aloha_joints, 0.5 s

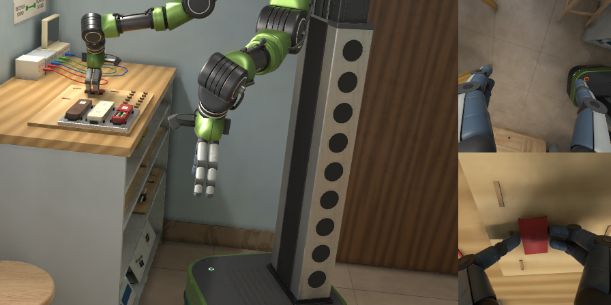R joints 13 20 57 -39 -83 -78, 536 -393 813, 1 2 -100, 30 95 2, 41, tips 0 -29 129, 12 29 130, -12 29 131. L joints 51 27 60 23 -115 33, 440 591 897, 10 7 -99, -16 -98 -9, 126, tips 0 75 145, 12 -74 147, -12 -74 147. Torso joints 750. Base. Camera 817 1838 1413, -31 -89 -33, -95 30 10
[0.885, 0.479, 1.053, 0.395, -2.015, 0.573, 1.00, 0.000, 0.075, 0.145, 0.012, -0.074, 0.147, -0.012, -0.074, 0.147, 0.229, 0.343, 1.001, -0.680, -1.442, -1.367, 0.33, 0.000, -0.029, 0.129, 0.012, 0.029, 0.130, -0.012, 0.029, 0.131, 0.750, 0.000, 0.000, 0.000]

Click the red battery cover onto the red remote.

[0.885, 0.479, 1.054, 0.395, -2.016, 0.573, 1.00, 0.000, 0.075, 0.145, 0.012, -0.074, 0.147, -0.012, -0.074, 0.147, 0.229, 0.330, 1.046, -0.676, -1.467, -1.387, 0.25, 0.000, -0.025, 0.128, 0.012, 0.024, 0.130, -0.012, 0.024, 0.130, 0.750, 0.000, 0.000, 0.000]
